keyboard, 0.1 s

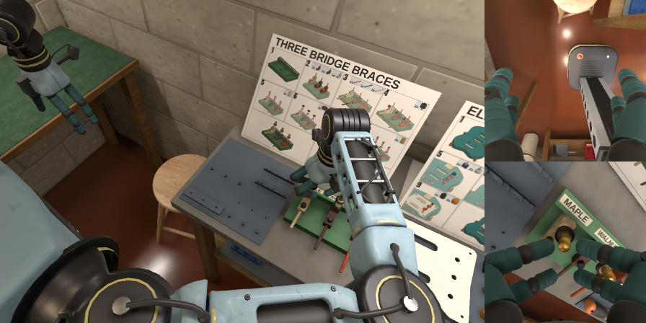R 190 613 363, 0 100 0, 98 0 18, 18, tips 19 -17 109, 19 17 109, -19 17 109, -19 -16 109. L -392 506 500, 0 100 0, 86 0 -52, 112, tips 19 66 131, 19 -66 131, -19 -66 131, -19 66 131. Base. Camera 1553, 2 81 59, 100 -2 0

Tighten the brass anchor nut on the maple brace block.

R> d3 r1 w3 q12
